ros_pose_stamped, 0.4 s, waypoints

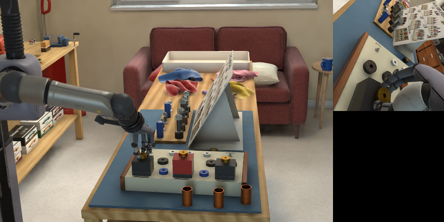R 533 -299 112, 0 -1 -100, 43 90 -1, 19, tips 13 24 104, 21 55 105, 5 57 105, -8 34 55. Base. Camera 799 -1707 718, -13 94 -31, 99 12 -3
pose: {position: {x: 0.5333, y: -0.2988, z: 0.1118}, orientation: {x: 0.223, y: 0.975, z: -0.006, w: 0.003}}
gripper: {position: 0.0193}
thumb: {thumb_x: 0.0127, thumb_y: 0.0241, thumb_z: 0.1037}
index: {index_x: 0.0205, index_y: 0.0552, index_z: 0.1054}
middle: {middle_x: 0.0055, middle_y: 0.0567, middle_z: 0.1051}
ring: {ring_x: -0.0081, ring_y: 0.0335, ring_z: 0.0552}
base: {forward: 0.0000, left: 0.0000, turn_left: 0.000}

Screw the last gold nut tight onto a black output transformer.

pose: {position: {x: 0.5331, y: -0.2968, z: 0.1118}, orientation: {x: 0.625, y: 0.781, z: -0.001, w: 0.008}}
gripper: {position: 0.0022}
thumb: {thumb_x: 0.0162, thumb_y: 0.0531, thumb_z: 0.0904}
index: {index_x: 0.0170, index_y: 0.0371, index_z: 0.0982}
middle: {middle_x: 0.0049, middle_y: 0.0387, middle_z: 0.0969}
ring: {ring_x: -0.0081, ring_y: 0.0335, ring_z: 0.0522}
base: {forward: -0.0007, left: 0.0007, turn_left: 0.000}
